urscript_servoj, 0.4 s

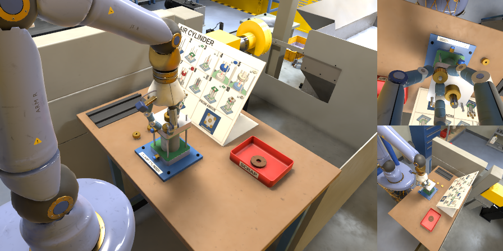R joints -2 0 3 121 0 59 -64, 394 30 161, 0 0 -100, 36 93 0, 27, tips 0 -21 146, 19 12 146, -19 11 147. Torso joints 503. Base. Camera 1 -407 646, 57 52 -64, 69 -72 3
servoj([-0.0366, 0.0083, 0.0520, 2.1093, 0.0000, 1.0216, -1.1110])
rq_move(206)
set_thumb([0.000, -0.021, 0.146])
set_index([0.019, 0.012, 0.146])
set_middle([-0.019, 0.011, 0.147])
set_torso([0.503])
set_base([0.000, 0.000, 0.0000])

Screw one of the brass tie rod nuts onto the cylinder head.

servoj([-0.0379, 0.0076, 0.0514, 2.1083, -0.0005, 1.0232, -0.9399])
rq_move(245)
set_thumb([0.000, -0.005, 0.139])
set_index([0.000, 0.000, 0.136])
set_middle([0.002, -0.001, 0.136])
